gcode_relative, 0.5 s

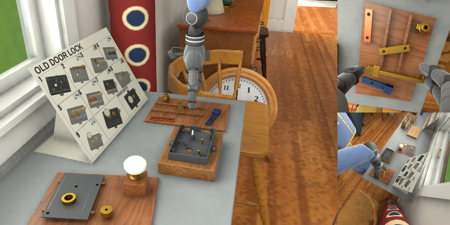R 633 -361 76, -1 -2 -100, -15 -99 2, 121, tips 0 -74 177, 15 65 179, -15 76 177. Base. Camera 760 706 580, -4 -88 -47, -100 4 0

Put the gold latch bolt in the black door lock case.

G91 G1 X7.5 Y40.0 Z43.6 A7.0 B-13.4 C-32.1 S106.3
